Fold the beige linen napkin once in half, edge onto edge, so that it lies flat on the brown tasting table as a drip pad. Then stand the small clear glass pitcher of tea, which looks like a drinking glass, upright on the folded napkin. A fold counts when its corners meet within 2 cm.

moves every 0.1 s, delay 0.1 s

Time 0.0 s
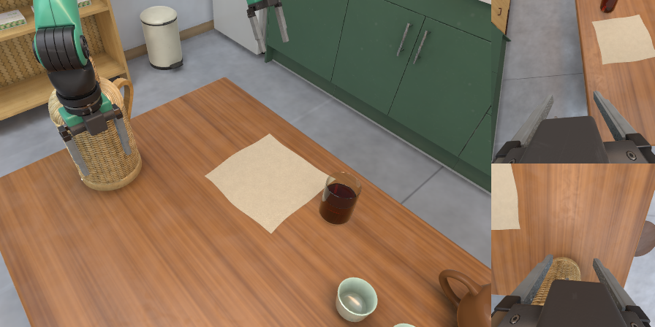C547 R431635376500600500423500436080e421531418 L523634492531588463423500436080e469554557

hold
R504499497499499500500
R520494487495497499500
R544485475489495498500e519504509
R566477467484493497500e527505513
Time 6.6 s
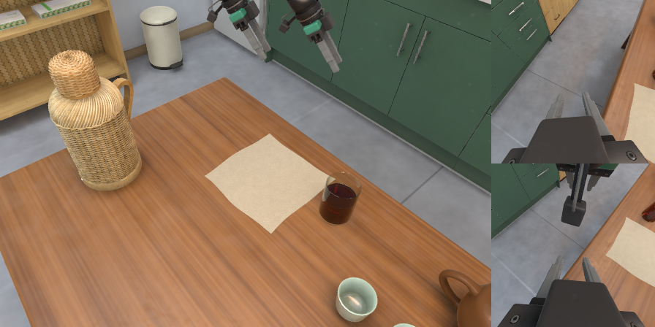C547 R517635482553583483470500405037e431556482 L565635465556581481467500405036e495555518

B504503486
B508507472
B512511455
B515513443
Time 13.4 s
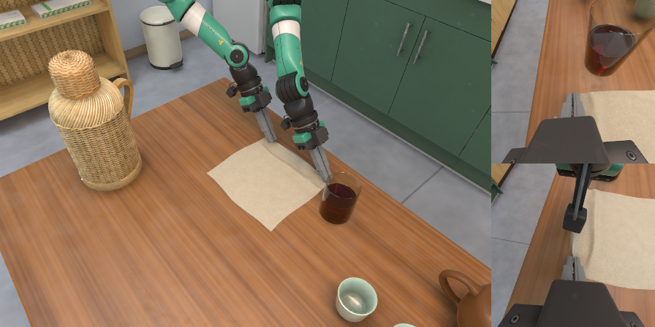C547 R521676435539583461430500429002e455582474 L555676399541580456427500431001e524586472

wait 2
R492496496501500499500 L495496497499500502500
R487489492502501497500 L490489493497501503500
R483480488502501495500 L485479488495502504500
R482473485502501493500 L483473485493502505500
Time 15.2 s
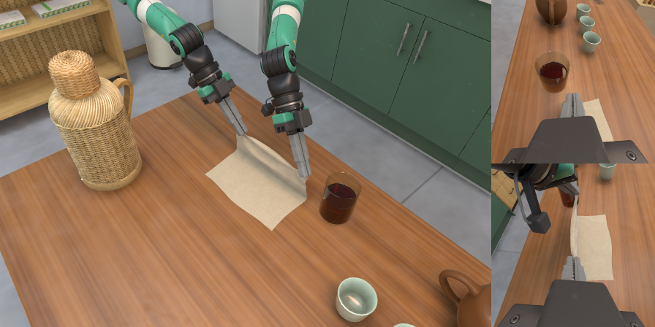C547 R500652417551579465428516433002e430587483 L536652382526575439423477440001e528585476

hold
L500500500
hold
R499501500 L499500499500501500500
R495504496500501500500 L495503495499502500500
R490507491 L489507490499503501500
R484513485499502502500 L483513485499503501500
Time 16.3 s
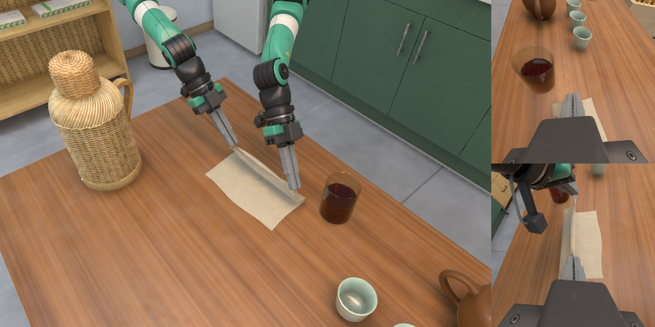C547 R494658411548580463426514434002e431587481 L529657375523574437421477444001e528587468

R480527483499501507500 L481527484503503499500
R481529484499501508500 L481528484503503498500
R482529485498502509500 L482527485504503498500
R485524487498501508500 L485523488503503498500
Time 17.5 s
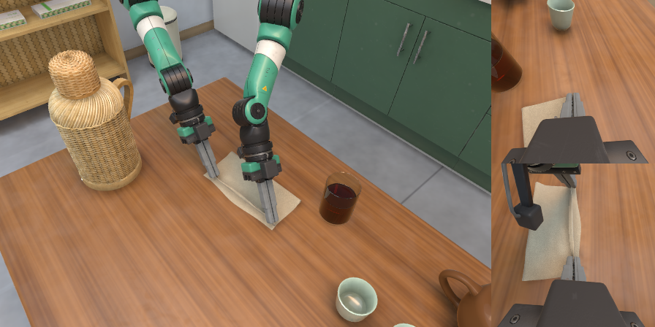C547 R482675401533585459423499436002e438585469 L518674366522577440417483447001e520586446

hold
hold
hold
R499500499500500500506 L499500499500500500506
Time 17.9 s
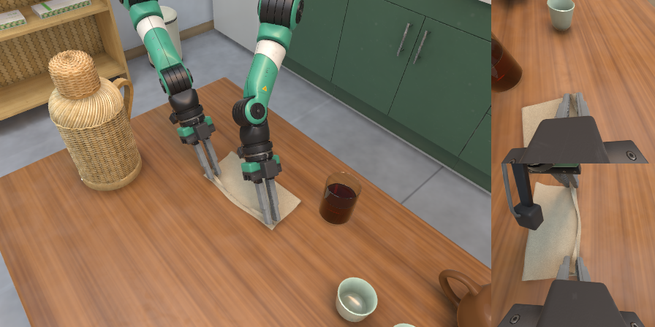C547 R482675401533585459423499436013e438585469 L518674366522577440417483447012e520586446

R496500497 L496500496
R492499493500500500507 L492500493500500500507
R488497489 L488497489
R486494487 L486494488
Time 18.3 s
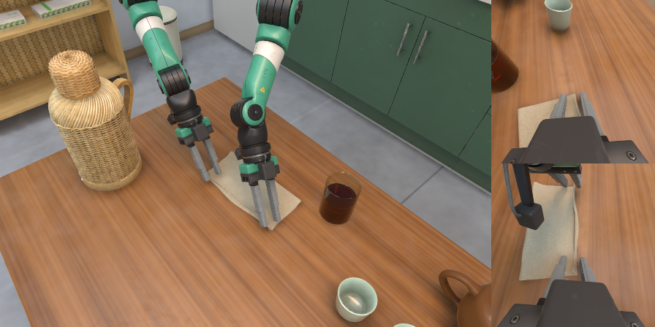C547 R481674400533585459423499436026e437585468 L516674364522577440417483447025e520585444

R489487489 L488487489
R492480493 L493481493
R496476497 L497476497
R497475498 L498476499
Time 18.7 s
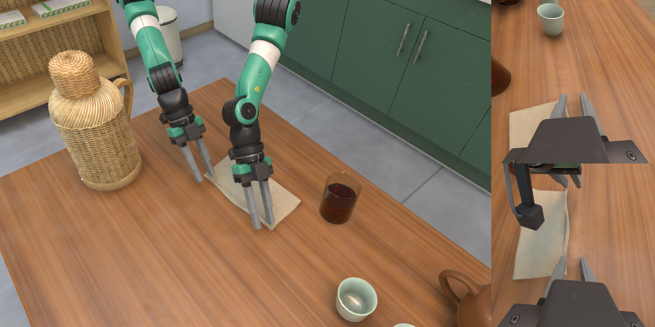C547 R477671396533585459423499436026e436585468 L513670361522577440417483447025e518585442

R498479499 L498479499
R499484498 L498484499
hold
R500496499
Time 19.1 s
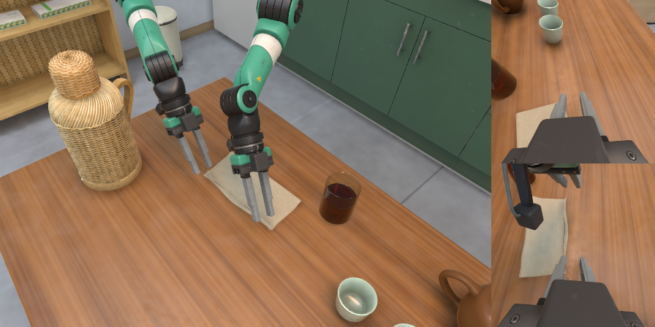C547 R477663396533585459423499436026e434586472 L512662360522577440417483447025e520586447

R500499500 L500499500
hold
hold
R507502507500500500481
R514506515
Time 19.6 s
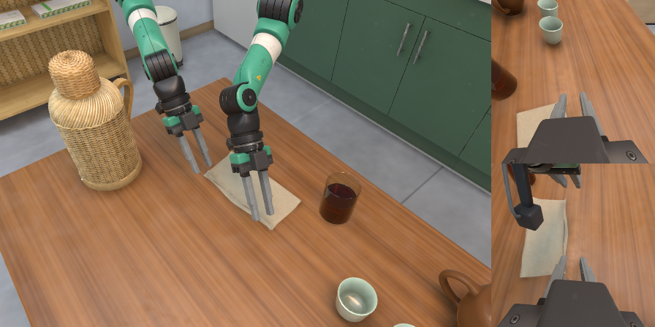C547 R477662396533585459423499436026e434586472 L512661360522577440417483447025e520586447

R519512522
R520518523
R515522519
R510522513
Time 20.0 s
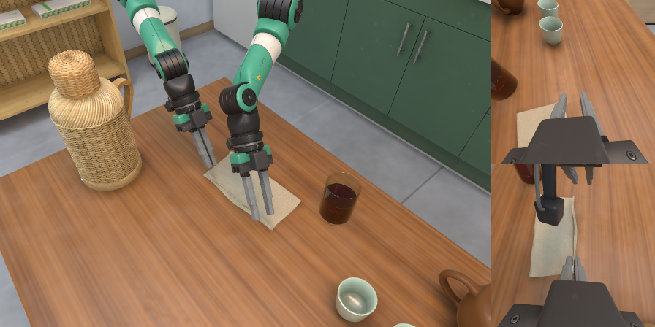C547 R482666402533585459423499436003e434586475 L512661360522577440417483447025e520586447

R502518505
R496512498
R491507493
R488504490
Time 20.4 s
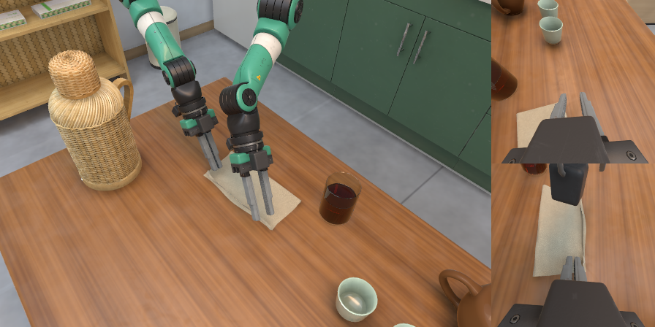C547 R484672405533585459423499436003e436586473 L512661360522577440417483447025e520586447

R488504490
R488505491
R491506492
R493507495
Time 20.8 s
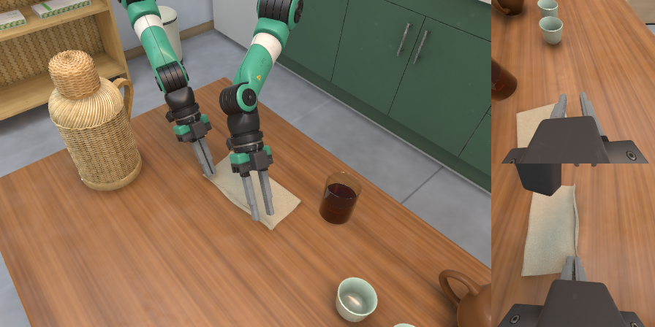C547 R480674401533585459423499436003e436586470 L512661360522577440417483447025e520586447

R496506497
R498502498
R499492498
R499480498
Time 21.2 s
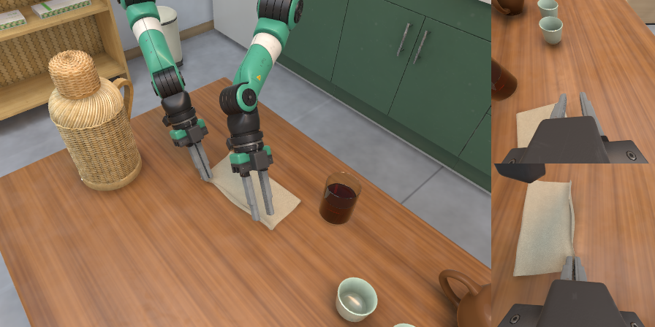C547 R478676400533585459423499436003e436585468 L512661360522577440417483447025e520586447

R499467496
R499460494
R499469495
R499483497
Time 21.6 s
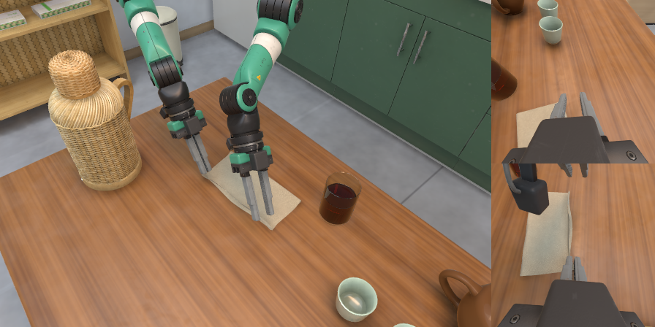C547 R478666399533585459423499436003e434586473 L512661360522577440417483447025e520586447

hold
hold
hold
R501494498498500499507 L508491501497501500509
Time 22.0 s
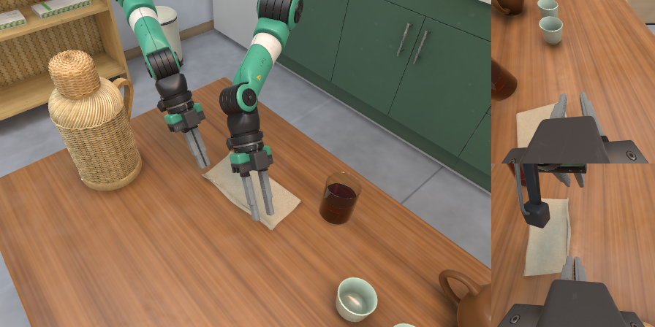C547 R477662398533585459423499436003e433586474 L512661360522577440417483447025e520586447

R501487497497500499518 L516480504494501499522
R502479496495500498500 L526468509490500498500
R501474495494500497519 L532462514489500497532
R500471495494500497500 L536460519489500496500
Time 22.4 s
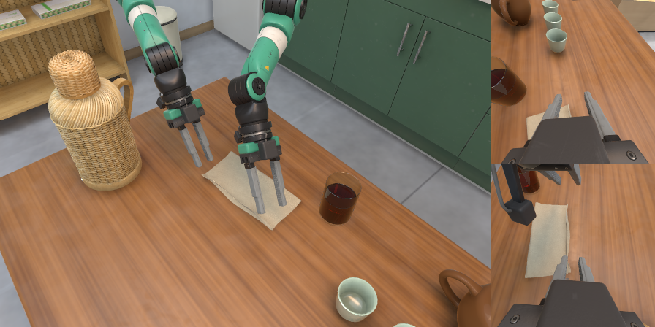C547 R478657397535583456423498436029e432587476 L518654362522572435416480449051e523587454

R500470497494500497518 L538462525491500495519
R499469498495500498500 L539469531494499492500
R497471501495500498532 L540478536498499490504
R496480502498500499500 L540490541502499489500
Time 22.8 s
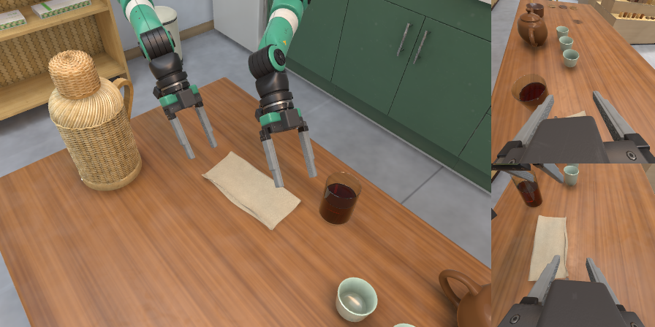C547 R478646396537579451423496436059e430587480 L530642372527565428415481451080e529586470

R496491504500500500500 L538499541505499489500
R497498503 L526503530505499491500
L514503515
hold
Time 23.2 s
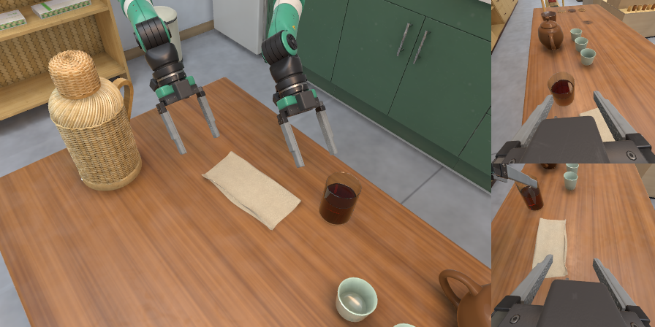C547 R476643397538578450423496436080e429587483 L542641384534565432413494450080e530583483

R500500500
hold
L501500500
L507502497501500499500
L515505494503500499500
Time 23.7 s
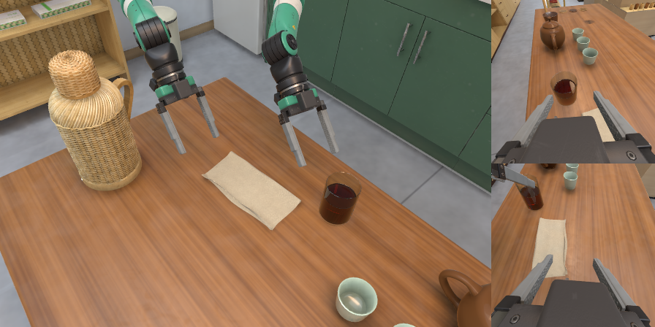C547 R476643397537578450423496436080e429587483 L542641385535564432414495450080e530583484

L522509489504500498500
L525514486504500498500
L522521483503500498500
L517528481
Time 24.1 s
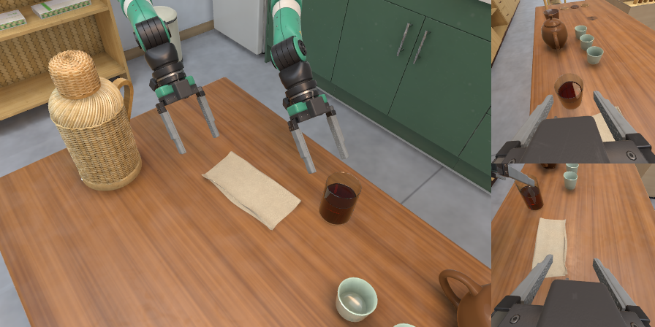C547 R476643397537578450423496436080e429587483 L549644382536566435413498450080e526584480

L513531480
L511532480
L511532481
L510532482
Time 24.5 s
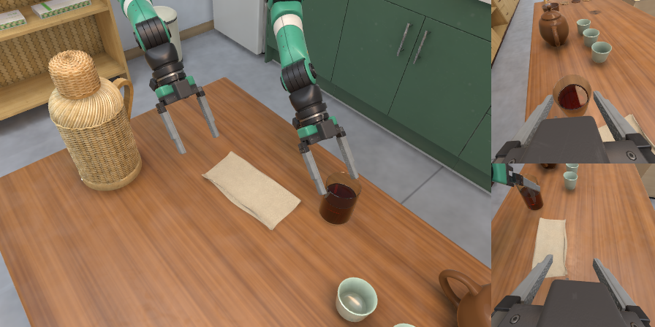C547 R476643397537578450423496436080e429587483 L554654375537567436413500450080e524586469

L508527485
L506520488
L503511494
L501505497
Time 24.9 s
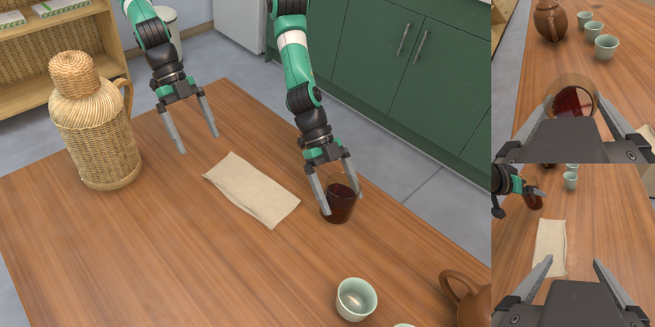C547 R476643397537578450423496436080e429587483 L557663369537567436413500450080e526587458

hold
L500500500500500500494
L500500500
hold
hold
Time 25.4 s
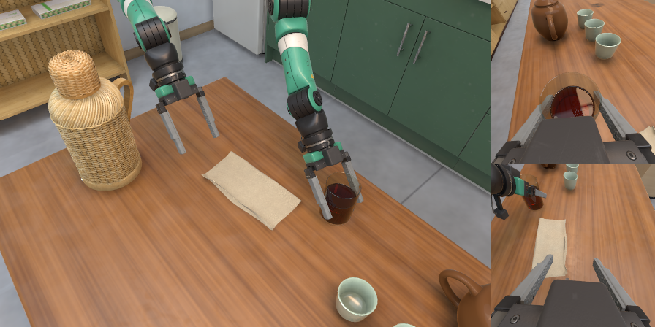C547 R476643397537578450423496436080e429587483 L558665368537567436413500450080e526587456

hold
L500500500500500500494
hold
hold
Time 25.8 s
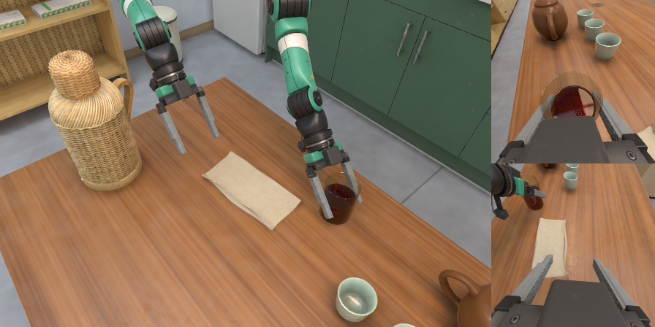C547 R476643397538578450423496436080e429587483 L558665368537567436413500450074e526587456

hold
hold
L500489500
L498479500500501500500
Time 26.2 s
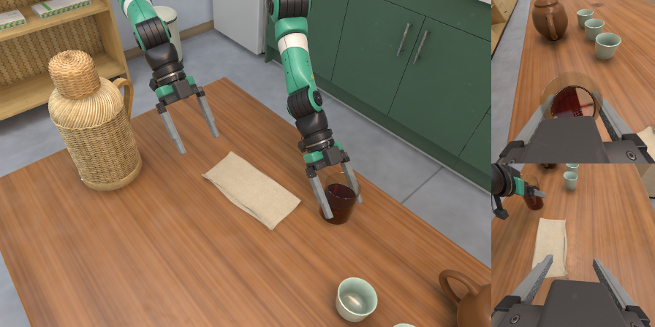C547 R476643397538578450423496436080e429587483 L558665368537567436413500450074e526587456

L488474502500505500500
L477476507500511500500
L465485512500515500500
L459492514500518500500
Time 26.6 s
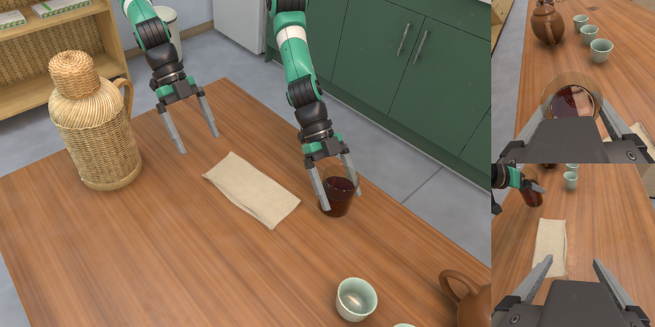C547 R476643397538578450423496436080e429587483 L554658369534567434411500454074e525587463

L455497515499520500500
L454499515499520500500
L454500516500520500500
L454500516500520500500
